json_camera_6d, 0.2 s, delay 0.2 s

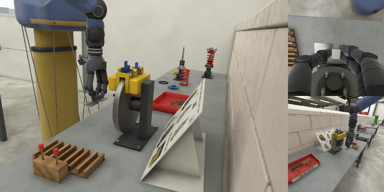R -215 -8 951, -5 95 31, 36 -27 89, 18, tips 0 -21 176, 15 20 178, -15 19 178. Base. Camera 463, 6 -95 -31
{"arm": {"position": [-0.215, -0.008, 0.951], "rotation": [-0.930, -0.155, 0.332, 0.363, -0.273, 0.891], "gripper": 0.018, "thumb": [0.000, -0.021, 0.176], "index": [0.015, 0.020, 0.178], "middle": [-0.015, 0.019, 0.178]}, "base": [0.000, 0.000, 0.000]}

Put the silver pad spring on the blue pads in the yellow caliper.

{"arm": {"position": [-0.181, -0.109, 0.907], "rotation": [-0.930, -0.165, 0.330, 0.364, -0.271, 0.891], "gripper": 0.003, "thumb": [0.000, -0.004, 0.170], "index": [0.015, 0.008, 0.174], "middle": [-0.015, 0.005, 0.173]}, "base": [0.000, 0.000, -0.001]}
